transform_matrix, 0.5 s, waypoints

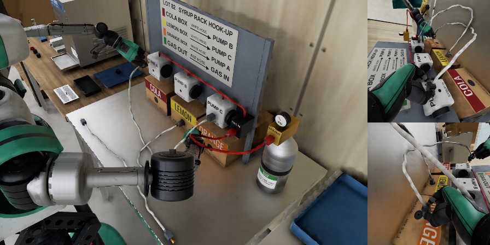R 595 -103 101, 67 1 -74, -2 100 0, 6, tips 15 33 123, 16 62 125, 6 45 62, -10 42 56, -22 41 51. L 603 318 278, 67 2 -74, -2 100 1, 7, tips 15 -31 124, 16 -61 125, 7 -45 62, -10 -42 56, -22 -42 51. Base. Camera 67 -695 944, 45 59 -67, 79 -61 -1
right matrix: -0.741 -0.019 0.671 0.595 -0.015 1.000 0.012 -0.103 -0.671 -0.001 -0.741 0.101; gripper: 0.006; thumb: 0.015 0.033 0.123; index: 0.016 0.062 0.125; middle: 0.006 0.045 0.062; ring: -0.010 0.042 0.056; little: -0.022 0.041 0.051
left matrix: -0.742 -0.017 0.670 0.603 -0.008 1.000 0.016 0.318 -0.670 0.007 -0.742 0.278; gripper: 0.007; thumb: 0.015 -0.031 0.124; index: 0.016 -0.061 0.125; middle: 0.007 -0.045 0.062; ring: -0.010 -0.042 0.056; little: -0.022 -0.042 0.051
base: 0.000 0.000 0.000

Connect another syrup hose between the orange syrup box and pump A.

right matrix: -0.768 -0.018 0.641 0.605 -0.014 1.000 0.012 -0.107 -0.641 0.000 -0.768 0.061; gripper: 0.000; thumb: 0.021 0.072 0.103; index: 0.025 0.021 0.101; middle: 0.006 0.045 0.063; ring: -0.011 0.043 0.055; little: -0.021 0.041 0.052
left matrix: -0.785 0.002 0.620 0.607 0.002 1.000 0.000 0.317 -0.620 0.001 -0.785 0.237; gripper: 0.000; thumb: 0.020 -0.071 0.103; index: 0.024 -0.022 0.102; middle: 0.006 -0.045 0.063; little: -0.021 -0.041 0.051
